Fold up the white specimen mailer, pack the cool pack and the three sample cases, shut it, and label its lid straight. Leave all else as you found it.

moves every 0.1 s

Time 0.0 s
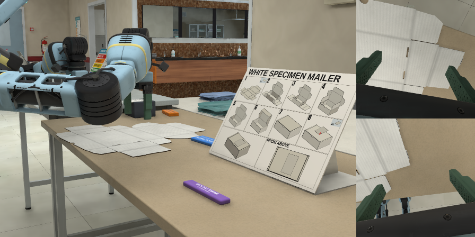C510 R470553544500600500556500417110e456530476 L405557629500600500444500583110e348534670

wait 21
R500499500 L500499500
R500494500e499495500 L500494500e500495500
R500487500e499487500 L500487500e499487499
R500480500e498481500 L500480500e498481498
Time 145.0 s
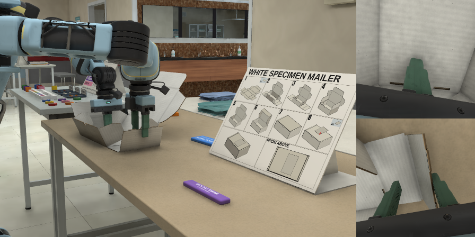C510 R469572571499600502557502418052e471501495 L433584629507599489413501451000e374488670

R500502502
R500502503500500500482
R501502502500500500500
R501501501499500500488
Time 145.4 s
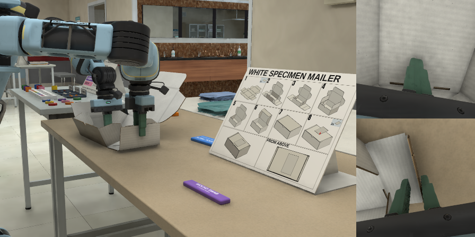C510 R469573571499600501557501418020e471501496 L433584629507599489413501451000e374488670

hold
R501502500500500500490
hold
R500501501
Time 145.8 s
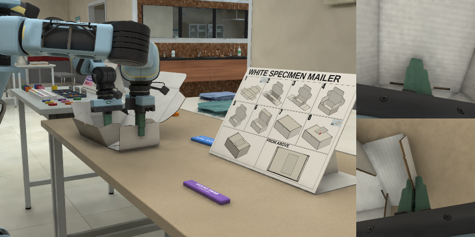C510 R469573571500600500557500418002e471501496 L433584629507599489413501451000e374488670

hold
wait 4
R500499502
R500496502
R499493502
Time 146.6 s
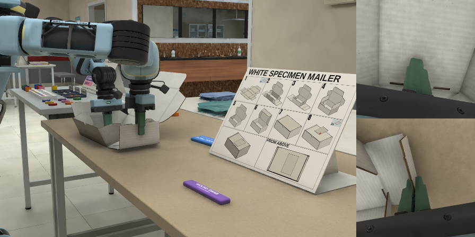C510 R469571571500600500557500418002e471500496 L433584629507599489413501451000e374488670

R499491503
R498490504
R498490505
R497490505
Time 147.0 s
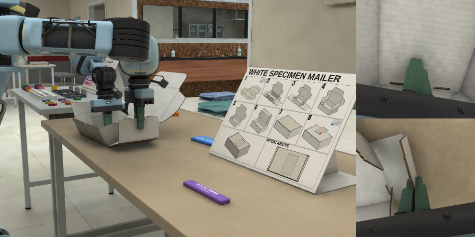C510 R468567572500600500557500418002e471499496 L433584629507599489413501451000e374488670

R496491506
R496491506
R496491506
R496492507e500493504
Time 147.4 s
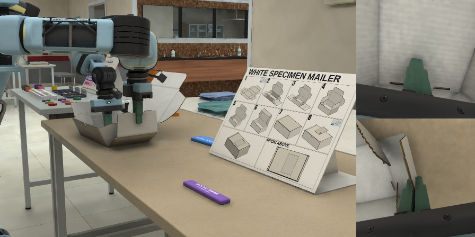C510 R467563574500600500557500418002e471497498 L433584629507599489413501451000e374488670

R496492507
R496492508
R496493508
R495494509
